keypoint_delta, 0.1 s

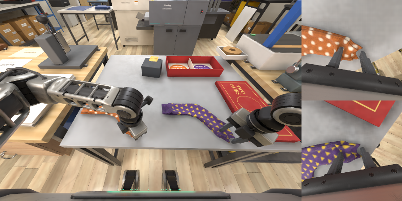R 315 399 155, -7 99 10, 56 12 -82, 46. L -70 399 173, -8 99 10, 60 12 -79, 46. Base. Head 0 50. Camera 415, 0 77 64, 100 0 0

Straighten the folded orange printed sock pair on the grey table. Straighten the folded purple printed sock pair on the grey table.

R500502500506501492492499512 L500502501492499510506502491 B500500500 E500499
